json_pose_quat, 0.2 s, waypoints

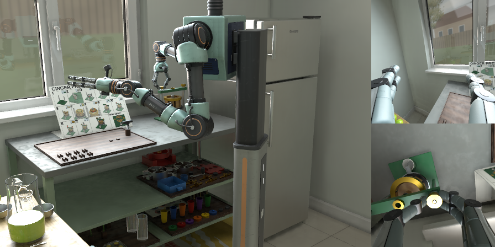R 578 -561 215, 0 0 -100, 66 75 0, 20, tips 0 -18 145, 12 19 146, -12 19 146. L 549 249 374, 100 -2 8, -1 -98 -18, 126, tips 0 75 145, 12 -74 147, -12 -74 147. Base. Camera -517 1692 650, 37 -89 -26, -92 -38 -1
{"right": {"position": [0.578, -0.561, 0.215], "rotation": [0.000, -0.351, -0.936, 0.001], "gripper": 0.020, "thumb": [0.000, -0.018, 0.145], "index": [0.012, 0.019, 0.146], "middle": [-0.012, 0.019, 0.146]}, "left": {"position": [0.549, 0.249, 0.374], "rotation": [0.057, -0.673, 0.069, -0.734], "gripper": 0.126, "thumb": [0.000, 0.075, 0.145], "index": [0.012, -0.074, 0.147], "middle": [-0.012, -0.074, 0.147]}, "base": [0.000, 0.000, 0.000]}

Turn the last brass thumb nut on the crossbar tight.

{"right": {"position": [0.577, -0.560, 0.215], "rotation": [0.001, -0.582, -0.813, 0.002], "gripper": 0.006, "thumb": [0.000, -0.004, 0.139], "index": [0.012, 0.010, 0.143], "middle": [-0.012, 0.007, 0.142]}, "left": {"position": [0.548, 0.249, 0.373]}}
